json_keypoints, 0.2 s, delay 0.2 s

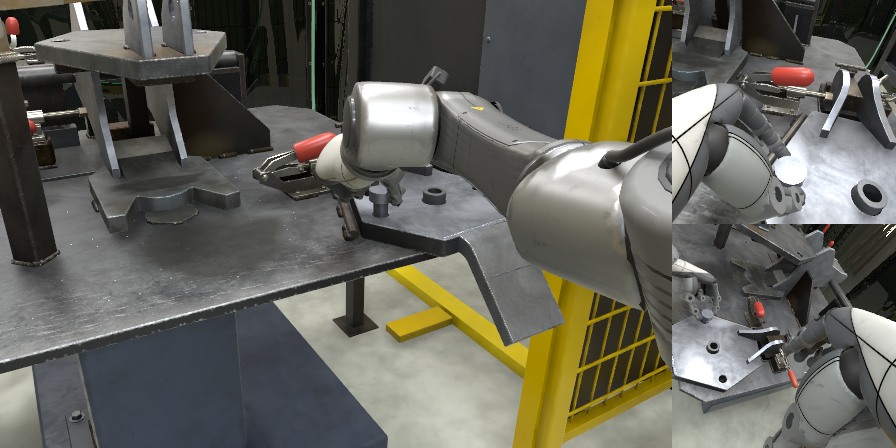R 449 -339 327, 0 0 -100, 100 0 0, 104, tips 9 -10 133, 25 112 135, 7 113 135, -11 113 131. L 701 -163 58, -26 -63 -74, -92 38 -1, 18, tips 14 -25 134, 16 -71 136, 7 -48 68, -11 -46 60. Camera 557 543 341, 25 -87 -42, -96 -27 0
{"right": {"points": [449.0, -339.3, 446.9, 386.9, -339.3, 327.1, 510.6, -339.1, 326.8], "thumb": [8.8, -9.9, 133.1], "index": [24.9, 112.2, 134.9], "middle": [6.5, 112.7, 135.4], "ring": [-11.4, 113.1, 131.4]}, "left": {"points": [731.2, -87.3, 146.6, 682.9, -155.2, 58.2, 718.2, -169.9, 58.4], "thumb": [14.4, -25.2, 134.0], "index": [16.0, -70.8, 135.7], "middle": [7.4, -48.4, 67.9], "ring": [-11.2, -46.4, 59.9]}}

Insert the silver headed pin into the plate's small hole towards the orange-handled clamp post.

{"right": {"points": [448.9, -339.3, 447.0, 386.9, -339.3, 327.1, 510.6, -339.2, 326.9]}, "left": {"points": [731.4, -87.1, 145.4, 679.1, -153.4, 56.9, 722.2, -171.3, 57.2], "thumb": [13.3, -18.7, 134.0], "index": [16.0, -80.3, 135.7], "middle": [7.4, -47.4, 70.9], "ring": [-11.1, -45.4, 62.9]}}
